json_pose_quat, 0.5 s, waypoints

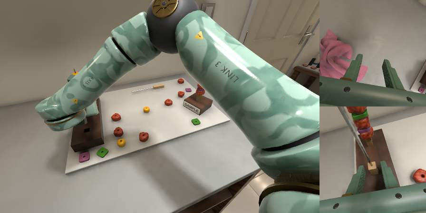R 663 -65 75, 76 -21 -62, -28 -96 -1, 34. L 598 325 251, 43 3 -90, 8 -100 1, 44. Base. Head -37 39. Camera 189 -52 402, 62 -47 -62, -61 -80 0
{"right": {"position": [0.663, -0.065, 0.075], "rotation": [0.055, 0.890, -0.129, 0.434], "gripper": 0.034}, "left": {"position": [0.598, 0.325, 0.251], "rotation": [0.006, -0.974, -0.042, -0.222], "gripper": 0.044}, "base": [0.000, 0.000, 0.000], "head": [-0.651, 0.673]}

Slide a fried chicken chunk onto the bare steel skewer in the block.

{"right": {"position": [0.629, -0.110, 0.092], "rotation": [0.044, 0.900, -0.111, 0.419], "gripper": 0.044}, "left": {"position": [0.598, 0.325, 0.250]}}
